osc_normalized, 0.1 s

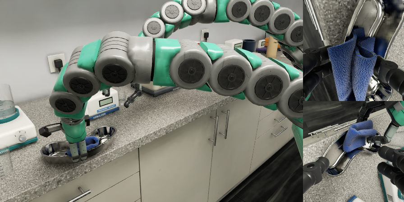R 765 225 172, 32 58 -75, 58 51 64, 62, tips 0 -40 146, 12 39 147, -12 39 147. L 845 361 56, 31 -30 -90, 65 -63 43, 43, tips 0 31 146, 12 -30 147, -12 -30 147. Camera 426 856 473, 31 -86 -41, -94 -33 -2

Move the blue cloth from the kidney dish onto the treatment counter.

[0.000, 0.000, 0.000, 0.000, 0.000, 0.000, 0.02, 0.000, 0.000, 0.000, 0.000, 0.000, 0.000, 0.000, 0.000, 0.000, -0.005, 0.005, 0.011, 0.000, 0.000, 0.000, 0.45, 0.000, -0.009, 0.000, 0.000, 0.009, 0.000, 0.000, 0.009, 0.000]
